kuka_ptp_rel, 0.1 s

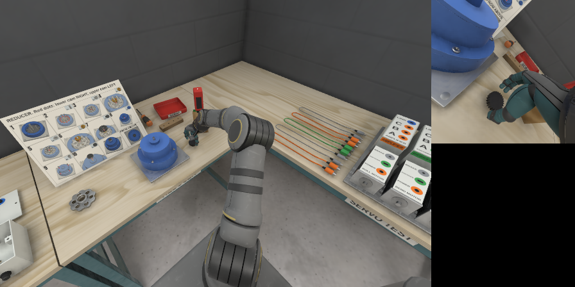R joints 59 49 36 85 -8 23 -34, 558 -244 35, 0 0 -100, 100 1 0, 52, tips 12 7 104, 20 71 105, 6 71 105. Torso joints 515. Base. Camera 0 104 669, 52 -47 -71, -67 -75 0

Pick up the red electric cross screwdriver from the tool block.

PTP_REL {A1 2.46, A2 -2.32, A3 1.46, A4 2.72, A5 0.77, A6 0.14, A7 -0.75}
GRIP(51.9)
